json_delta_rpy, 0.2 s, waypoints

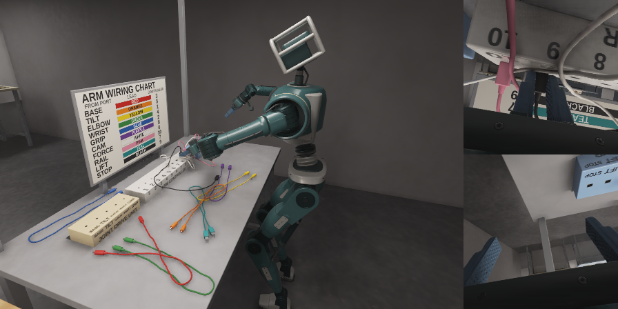R 461 -345 207, 64 0 -77, 0 100 0, 110. L 580 91 68, 86 -2 -52, 2 100 0, 16. Base. Camera -38 1204 598, 27 -88 -39, -95 -31 3

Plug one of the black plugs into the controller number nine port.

{"right": {"position": {"x": 0.0, "y": 0.0, "z": -0.2}}, "left": {"rotation": {"roll": 0.0, "pitch": -0.1, "yaw": 0.0}, "grip": 0.25}}
